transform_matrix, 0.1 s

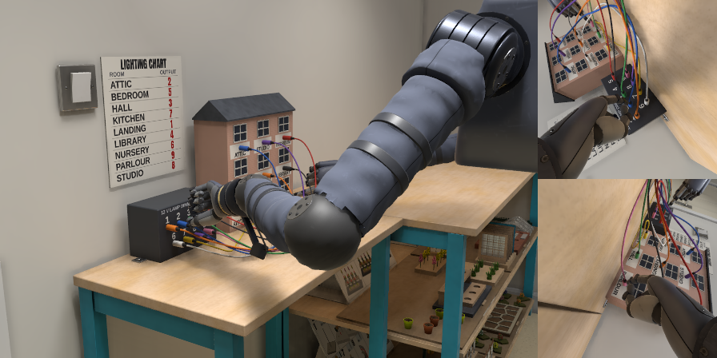R 645 -284 836, 90 -26 -37, 27 96 -1, 0, tips 32 78 94, 29 111 121, 6 40 64, -10 38 59, -22 37 55. L 615 261 882, 87 42 -28, -41 91 11, 0, tips 33 -78 94, 29 -111 120, 5 -40 64, -10 -37 58, -22 -38 55. Base. Camera -183 1057 1199, 57 -79 -21, -81 -58 -1
right matrix: -0.353 0.273 0.895 0.645 0.094 0.962 -0.256 -0.284 -0.931 -0.006 -0.365 0.836; gripper: 0.000; thumb: 0.032 0.078 0.094; index: 0.029 0.111 0.121; middle: 0.006 0.040 0.064; ring: -0.010 0.038 0.059; little: -0.022 0.037 0.055
left matrix: -0.296 -0.405 0.865 0.615 -0.016 0.908 0.420 0.261 -0.955 0.111 -0.275 0.882; gripper: 0.000; thumb: 0.033 -0.078 0.094; index: 0.029 -0.111 0.120; middle: 0.005 -0.040 0.064; ring: -0.010 -0.037 0.058; little: -0.022 -0.038 0.055
base: 0.000 0.000 0.000

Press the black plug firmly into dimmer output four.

right matrix: -0.354 0.273 0.895 0.639 0.090 0.962 -0.258 -0.286 -0.931 -0.011 -0.365 0.834; thumb: 0.033 0.078 0.094; index: 0.030 0.109 0.122; ring: -0.010 0.037 0.059; little: -0.022 0.038 0.056
left matrix: -0.296 -0.405 0.865 0.611 -0.016 0.907 0.420 0.265 -0.955 0.111 -0.275 0.880; index: 0.029 -0.110 0.121; little: -0.022 -0.038 0.054
